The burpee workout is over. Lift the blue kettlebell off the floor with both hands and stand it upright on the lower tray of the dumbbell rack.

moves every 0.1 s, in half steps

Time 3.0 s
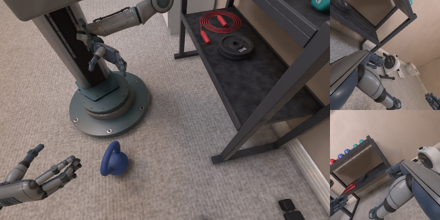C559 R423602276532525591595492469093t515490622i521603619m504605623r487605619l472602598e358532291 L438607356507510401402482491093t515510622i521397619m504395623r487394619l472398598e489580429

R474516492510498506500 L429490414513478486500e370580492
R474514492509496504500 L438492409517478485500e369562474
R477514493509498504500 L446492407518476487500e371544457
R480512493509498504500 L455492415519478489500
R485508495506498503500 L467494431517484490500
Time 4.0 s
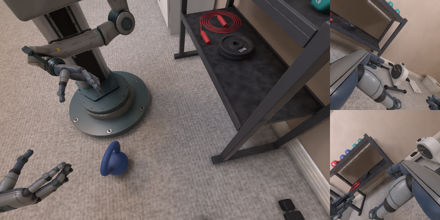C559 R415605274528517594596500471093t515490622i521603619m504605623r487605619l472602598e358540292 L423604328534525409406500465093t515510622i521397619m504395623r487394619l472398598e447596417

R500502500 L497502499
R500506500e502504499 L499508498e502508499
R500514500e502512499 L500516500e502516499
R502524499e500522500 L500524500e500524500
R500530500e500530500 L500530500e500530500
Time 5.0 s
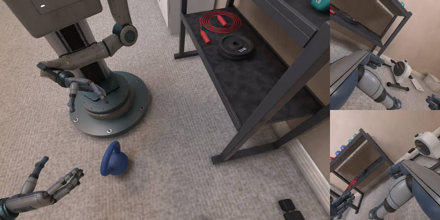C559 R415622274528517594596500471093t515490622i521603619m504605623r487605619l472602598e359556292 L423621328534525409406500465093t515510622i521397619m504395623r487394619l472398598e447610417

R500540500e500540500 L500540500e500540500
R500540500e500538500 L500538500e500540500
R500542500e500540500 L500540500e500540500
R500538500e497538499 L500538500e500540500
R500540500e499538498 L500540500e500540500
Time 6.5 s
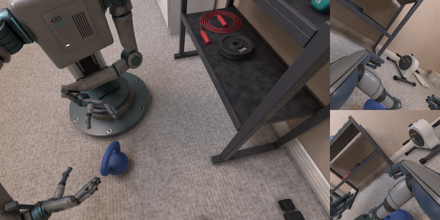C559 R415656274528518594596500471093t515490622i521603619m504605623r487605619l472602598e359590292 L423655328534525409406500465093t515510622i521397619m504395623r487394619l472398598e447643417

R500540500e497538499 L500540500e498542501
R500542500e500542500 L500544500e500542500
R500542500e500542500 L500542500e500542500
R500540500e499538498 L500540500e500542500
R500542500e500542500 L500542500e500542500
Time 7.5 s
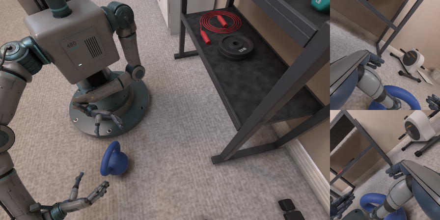C559 R415679274528517594596500471093t515490622i521603619m504605623r487605619l472602598e359613292 L423678328534525409406500465093t515510622i521397619m504395623r487394619l472398598e447667417

R500530500e496528498 L500528500e498540504
R500522500e496520498 L500520500e499530503
R500514500e499512498 L500514500e500516500
Le500506500
hold
R500502500 L500502500
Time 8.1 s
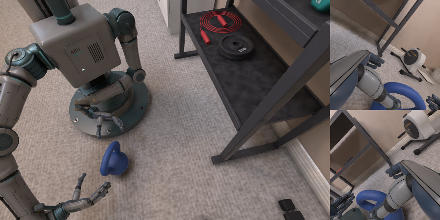C559 R415683274528518594596500471093t515490622i521603619m504605623r487605619l472602598e359617292 L423682328534525409406500465093t515510622i521397619m504395623r487394619l472398598e447674417

hold
hold
R504516511 L504516491e496500498
R509532523503500501500 L509534481e496498493
R511544531 L512544472
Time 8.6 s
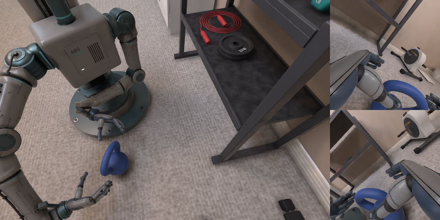C559 R416687277528517595596500471093t515490622i521603619m504605623r487605619l472602598e360619292 L424686326534525409406500465093t515510622i521397619m504395623r487394619l472398598e447673416

R511544535 L513546467503500501500
R513542541 L515544461
R514534543 L514538460
R512524537 L512528465
R509514527 L510516473
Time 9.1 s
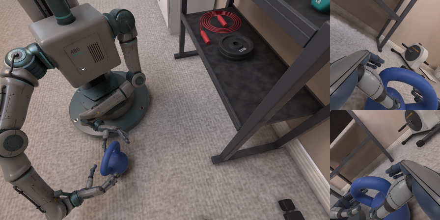C559 R420697287528516595596500472093t515490622i521603619m504605623r487605619l472602598e362623293 L428697316534526410407500464093t515510622i521397619m504395623r487394619l472398598e448670406

R504504514 L506506487
L501502495
R500500500
hold
Rt500505500i500496501m500495500r500495500l500497502 Lt500495500i500504501m500505500r500505500l500503502
hold
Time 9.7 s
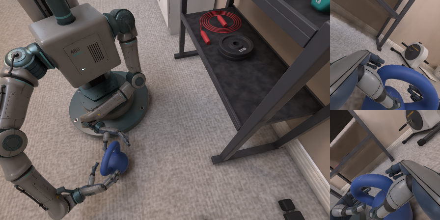C559 R420697289528516595596500471093t515493622i521601620m504603623r488603620l472600599e362622293 L428698314534526410406500465093t515508622i521399620m504397623r488397620l472400599e449670404

Rm500495500l500497502 Lt500495500m500505500r500505500l500503502
Rt500504500m500495500r500496500l500497502 Lt500495500m500505500r500504500l500503502
Rt500505500m500495500r500495500l500496502 Lt500495500m500505500r500505500l500504502
Ri500498501m500495500 Lt500495500i500502501m500505500
Rt500505500i500486503m500495500r500496500l500496502 Lt500495500i500514503m500505500r500504500l500504502
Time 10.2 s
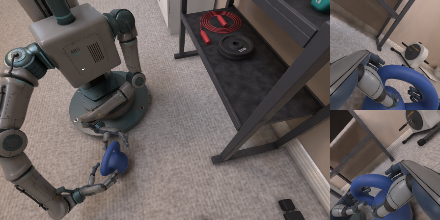C559 R420697289528516595596500471083t515499622i521598621m504595623r488596620l472595602e362622293 L428698314534527410406500465082t515500622i521401621m504405623r488404620l472405602e449670404

Rt500504500i500500501m500495500r500496500l500496502 Lt500495500i500500501m500505500r500504500l500504502
Rt500504500i500498501m500495500r500496500 Lt500496500i500502501m500505500r500504500l500504502
Rt500504500i500492501m500495500r500496500l501496502 Lt500497500i500508501m500505500r500504500l500504502
Ri500496501m500495500r500496500l501496501 Lt500497500i500504501m500505500r500504500l500504501
Rt500503500i500496501m500495500r500496500l501496501 Lt500497500i500504501m500505500r500504500l500504501
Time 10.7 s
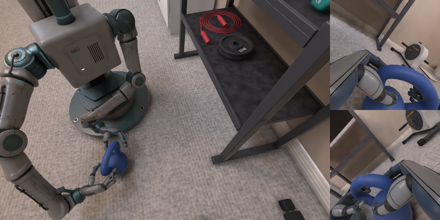C559 R420697289528516595596500471069t515505622i521589623m504588623r488590620l472589604e362622293 L428698314534527410406500465068t515495622i521411623m504412623r488410620l472411604e449670404

Rt500503500i500495500m500495500r500496500l500497501 Lt500497500i500506500m500505500r500504500l500503501
Rt500503500i500494500m500495500r500496500l500501500 Lt500503500i500506500m500505500r500504500l500499500
Rt500503500m500495500r500496500l500501500 Li500505500m500505500r500504500l500499500
Rt500504500i500495500m500495500r500496500l500498501 Li500505500m500505500r500504500l500502501
Rt500504500i500493500m500495500r500496500l500496501 Li500506500m500505500r500504500l500504501
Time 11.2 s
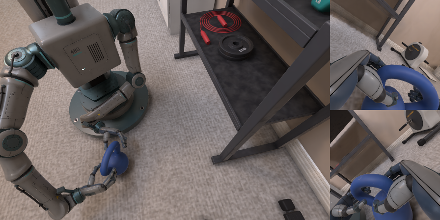C559 R420697289528516595596500471057t515510622i521582623m504580623r488584620l472587605e362622293 L428698314534527410406500465063t515497622i521418623m504420623r488416620l472413605e449670404

Rt500504500i500493500m500495500r500495500l500496501 Li500506500m500505500r500505500l500504501
Rt500504500i500495500m500495500r500495500l500496501 Li500505500m500505500r500505500l500504501
Rt500504500i500495500m500495500r500495500l500499500 Li500505500m500505500r500505500l500501500
Rt500504500i500495500m500495500r500495500 Li500505500m500505500r500505500
Rt500504500m500495500r500495500l500499500 Li500505500m500505500r500505500l500501500
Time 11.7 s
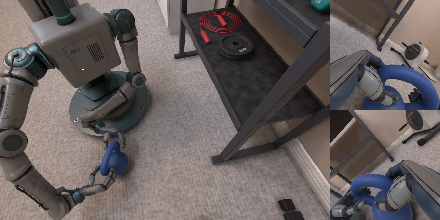C559 R420697289528516595596500471043t515515622i521573623m504573623r488577620l472583606e362622293 L428698314534526410406500465055t515497622i521427623m504427623r488423620l472417606e449670404

Rt500504500i500496500m500495500r500495500l500501500 Li500504500m500505500r500505500l500499500
Rt500504500i500496500m500495500r500494500l500502500 Li500504500m500505500r500506500l500498500
Rt500504500i500496500m500495500r500494500l500501500 Li500505500m500505500r500506500l500499500
Rt500505500i500496500m500495500r500494500l500498501 Li500505500m500505500r500506500l500502501
Rt500505500i500496500m500495500r500494500l500497501 Li500505500m500505500r500506500l500504501
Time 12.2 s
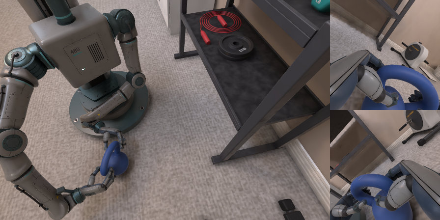C559 R420697289528516595596500471030t515521622i521567623m504565623r488568620l472583606e362622293 L428698314534527410406500465048t515497622i521433623m504435623r488432620l472417606e449670404

Rt500505500i500496500m500495500r500494500l500497501 Li500502500m500505500r500506500l500504501
Rt500505500i500496500m500495500r500497500l500496501 Li500500499m500505500r500506500l500505501
Rt500505500i500495500m500495500r500500499l500495501 Li500500499m500505500r500506500l500505501
Rt499505500i499500500m500495500r500500499l500495501 Lm500505500r500506500l500505501
Rt499505500i499500500m500495500l500495501 Lt500497500i500501500m500501499r500502499l500510501
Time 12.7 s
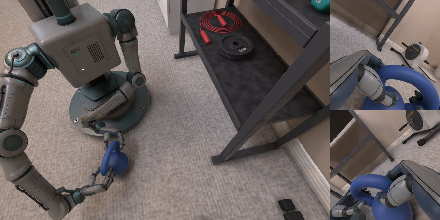C559 R420697289528516595596500471018t515528622i521565623m504558623r488566619l472577607e362622293 L429698314534527410406500465046t515497622i521433622m504440624r488438620l472424608e449670404

Rt500505500i500501500m500499500l500494500 Lt500486500i500506499m500503498r500504499l500516500
Rt500505500i501500500l500495500 Lt501475498i499512498m500506497r500506498
Rt500505500l500495500 Lt502469495i499516496m500509496
Rt500505500i500499500l500493500 Li499513496
Rt500500499i500498499m500498499l500492500 Lt501480493i499519494m501515496r501505498l500510499
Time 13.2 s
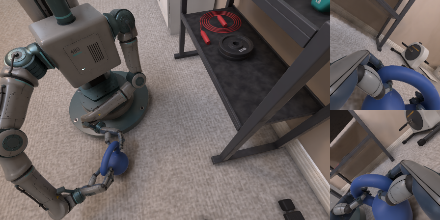C559 R420697289528516595596500472013t515534623i521566623m504559624r488567619l472568608e362622293 L429698314534527410406500465010t517467619i520441621m504444622r487441619l472439607e449670404

Rt501511496i499492499m500495498r500499500l500488500 Lt501487495i499520494m501516497l500511499
Rt503521490i499485496m500491496r500497499 Lm501516496r501505498
Rt504528486i499482495m500489495r500495499 Lt500487495r500503499
Rt503525487m501489495r500494498l502497500 Lm499508497r500501500
Rt503523489m501489495l502496499 L495500499t500483493i503511496m498507497
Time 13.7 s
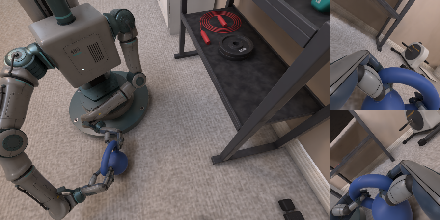C559 R421697290528516595596500472005t516539620i521562623m504557623r487565619l472560608e362622293 L429698315534527410406500465005t517470619i517448620m506453622r488445618l472450606e449670404

Lt500481492i503510496m498506497
Rt501522489 Lt500482493r500501500
Rt501522489l502498500 Lt499484494m500508495
hold
Li499508497m502510494
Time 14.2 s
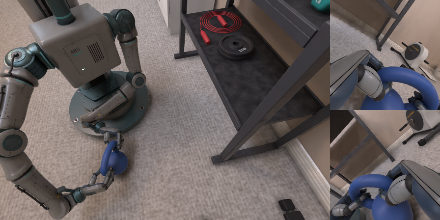C559 R421697290528517594596500471005t516539620i521562623m504556623r487565619l472560608e362622293 L429698314534526410406500465002t517468618i522449620m504453622r488445618l472450606e449670404

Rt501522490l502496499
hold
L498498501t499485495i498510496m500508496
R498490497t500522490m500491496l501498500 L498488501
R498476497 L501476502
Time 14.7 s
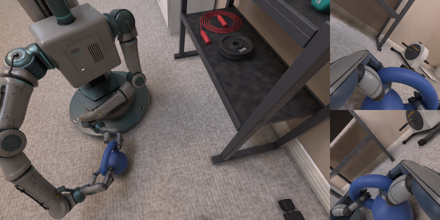C559 R421697290528516595596500471005t514539620i520562622m504556622r487565619l471561608e361621293 L429697314534527410406500465003t514468618i520448620m505453622r488445618l472450606e449670404

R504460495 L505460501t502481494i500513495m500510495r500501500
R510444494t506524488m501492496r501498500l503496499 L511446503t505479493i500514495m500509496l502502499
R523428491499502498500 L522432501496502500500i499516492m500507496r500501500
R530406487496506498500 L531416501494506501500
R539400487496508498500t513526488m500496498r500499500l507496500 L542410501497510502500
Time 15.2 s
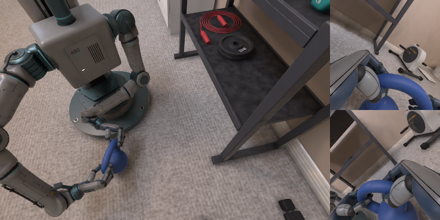C559 R425684291531515594595501469013t503531621i520563623m504556622r488563619l469561608e357610291 L434685314532528409406501467007t500477619i521453618m505456621r488446618l469448606e454670407

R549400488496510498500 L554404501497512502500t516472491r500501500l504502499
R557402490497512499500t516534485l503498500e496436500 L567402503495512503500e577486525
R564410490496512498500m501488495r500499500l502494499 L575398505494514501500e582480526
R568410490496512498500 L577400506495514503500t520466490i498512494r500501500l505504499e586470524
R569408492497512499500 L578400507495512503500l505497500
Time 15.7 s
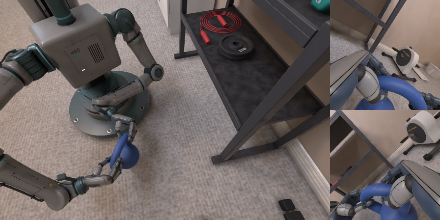C559 R441665292540515590591501460021t501526622i521563623m503561625r488561618l470563608e356595291 L453667313522529407403502477012t496481619i521453618m506454622r488447618l468444607e474666412

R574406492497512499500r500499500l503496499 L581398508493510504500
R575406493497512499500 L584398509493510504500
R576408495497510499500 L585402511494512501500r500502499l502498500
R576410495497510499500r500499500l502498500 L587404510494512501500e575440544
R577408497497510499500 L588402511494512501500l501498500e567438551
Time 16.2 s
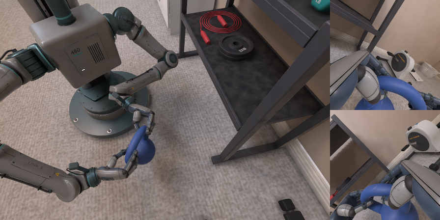C559 R461648294548515586587502451021t500526622i521563623m503562625r488561619l471565608e360585292 L475650314513528405401501486012t496480619i521453619m506453622r488447618l472440607e494653420

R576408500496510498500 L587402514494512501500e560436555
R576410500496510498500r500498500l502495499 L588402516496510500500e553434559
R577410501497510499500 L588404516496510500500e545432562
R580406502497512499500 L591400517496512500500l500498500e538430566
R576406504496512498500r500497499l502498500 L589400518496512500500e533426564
